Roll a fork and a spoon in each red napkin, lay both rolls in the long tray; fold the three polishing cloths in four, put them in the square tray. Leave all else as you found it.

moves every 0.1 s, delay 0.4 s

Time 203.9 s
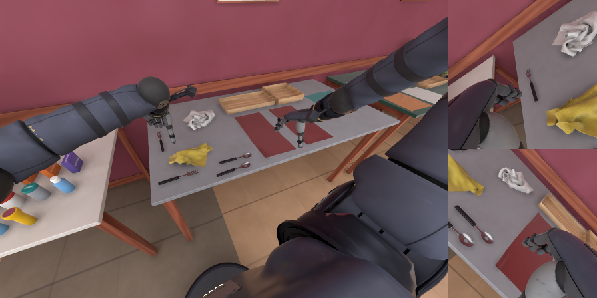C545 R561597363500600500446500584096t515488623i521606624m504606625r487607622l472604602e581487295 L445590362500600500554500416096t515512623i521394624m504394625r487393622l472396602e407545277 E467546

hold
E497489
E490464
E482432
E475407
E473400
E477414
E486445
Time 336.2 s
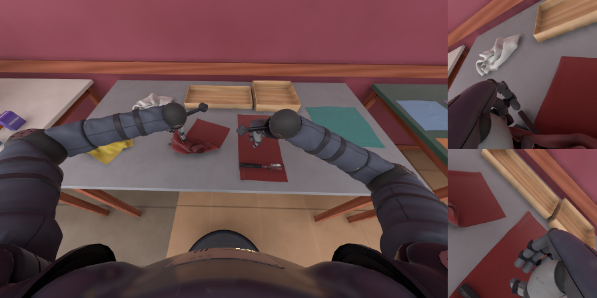C554 R527616343500600500485500599016t515531624i521562626m504562626r488562621l472564609e603591290 L451625361501600500554500416027t516482609i516425609m506456573r490460564l479461558e392572302 E500554

L495513506500489500500
hold
hold
hold
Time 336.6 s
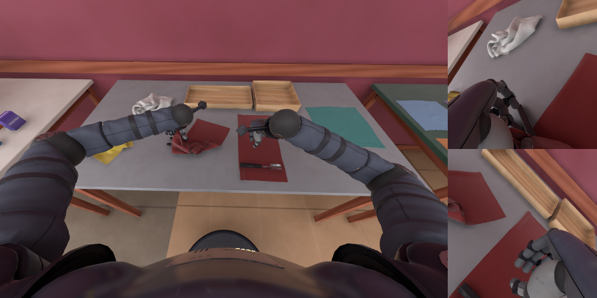C554 R527616343500600499485501599016t515531624i521562626m504562626r488562621l472564609e603591290 L447633366500600500574500433029t516484607i516423608m506456575r490460566l479461560e398577305 E500554

L500500500
R499501502500499500500t500504500i500494500m500494500r500496500l500495500
R495502505500495501500
R491504509499491502500t500504500i500494499m500494499r500496500l500494500
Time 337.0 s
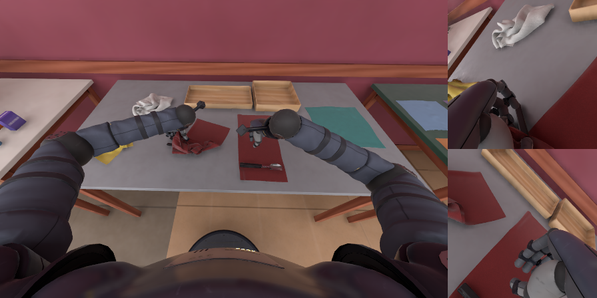C554 R527616343500600499485501599016t515531624i521562626m504562626r488562621l472564609e603591290 L446637367500600500580500440029t516483607i516422608m506456575r490460566l479461560e400578306 E500554

R488505513499487502500t500504500i500494499m500494499r500495500l501494500
R486506516499485503500t500504500i500495500m500495500l501494500
R485507516498485503500t500504500m500496500r500495500
R486507516499485503500t500504500i500497500r500496500l500498500
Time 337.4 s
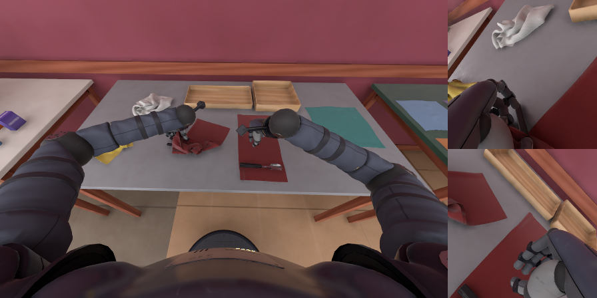C554 R526617344499600499482500598009t515534624i521558626m504558626r488559621l472560609e603591290 L446637367500600500580500440029t516483607i516422608m506456575r490460566l479461560e400578306 E500554

R486506516499485503500t500504500
R485507516499485502500t500503499i500497499m500499500e490496510
R485507516499485502500t500507497i500495498m500498499
R485506516499485503500t501510496i500493497m500497499
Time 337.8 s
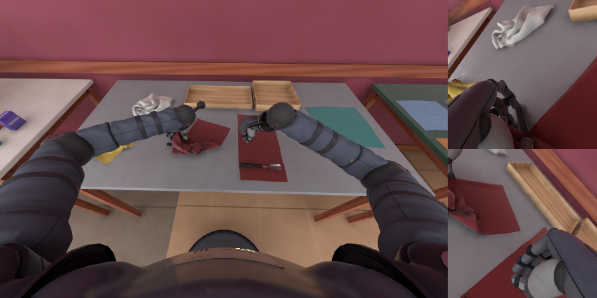C554 R520620350496600496461502592000t515539624i521552626m504551625r488554622l473553609e601591293 L446637367500600500580500440029t516483607i516422608m506456575r490460566l479461560e400578306 E500554

R485507515498484503500i500494498
R486507516498484503500
R486507516499485503500i499494498
R485506516499485502500
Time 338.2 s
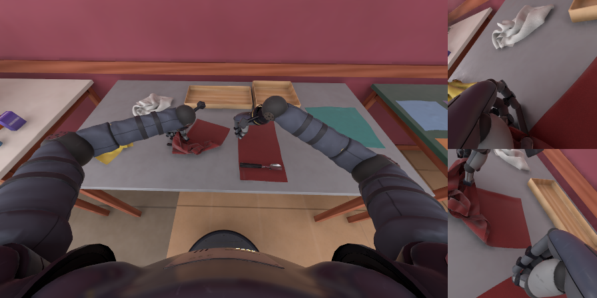C554 R514623358494600493441502580000t515541624i521551625m504550625r488551622l472553609e596590297 L446637367500600500580500440029t516483607i516422608m506456575r490460566l479461560e400578306 E500554

R485506516499485502500
R487507514499486502500
R491505510499490502500
R494502506500494501500
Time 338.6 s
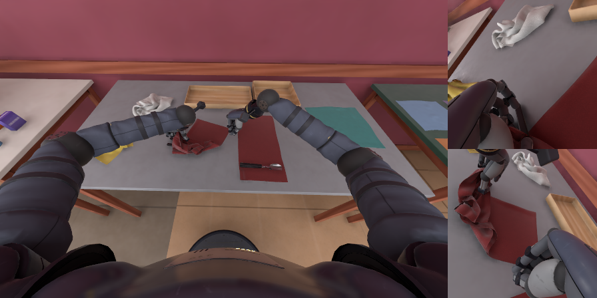C554 R507626364492599488423501564000t515542624i522551626m504549625r488551622l472553609e588590303 L446637367500600500580500440029t516483607i516422608m506456575r490460566l479461560e400578306 E500554

hold
hold
hold
hold
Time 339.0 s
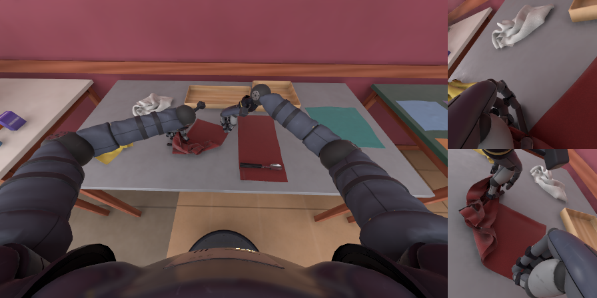C554 R501629370492598484412500547000t515542624i521551626m504549625r488551622l472553609e577589308 L446637367500600500580500440029t516483607i516422608m506456575r490460566l479461560e401578306 E500554

R497503504500503500500
R494505508501507499500
R492507511502510498500
R490508514503511498500
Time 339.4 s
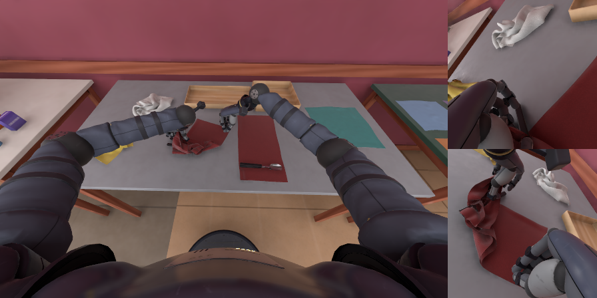C554 R501629371492599485411500545000t515542624i521551626m504549625r488551622l472553609e576588308 L446637367500600500580500440029t516483607i516422608m506456575r490460566l479461560e400578306 E500554

R489509515503512499500
R489509515503512499500
R490510514503512498500
R490510513502511498500
